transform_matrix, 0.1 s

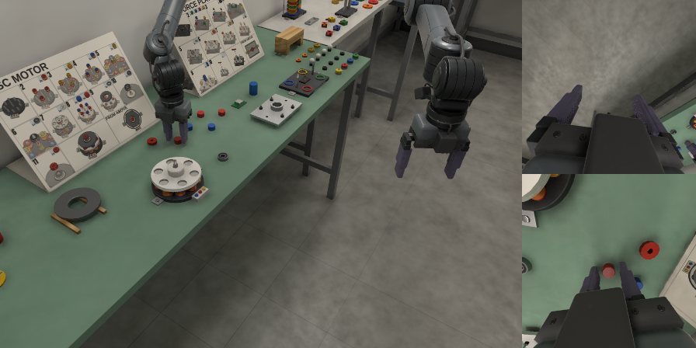R 190 -420 23, 0 0 -100, -22 -97 0, 38. L 570 169 228, 0 0 -100, 0 -100 0, 94. Base. Camera 1244 -185 788, -76 2 -65, 0 100 3
right matrix: 0.974 -0.225 0.001 0.190 -0.225 -0.974 -0.001 -0.420 0.002 0.000 -1.000 0.023; gripper: 0.038
left matrix: 1.000 0.000 0.000 0.570 0.000 -1.000 0.000 0.169 0.000 0.000 -1.000 0.228; gripper: 0.094
base: 0.000 0.000 0.000

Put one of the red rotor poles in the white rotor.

right matrix: 0.974 -0.225 0.002 0.190 -0.225 -0.974 -0.001 -0.420 0.002 0.001 -1.000 0.023; gripper: 0.019
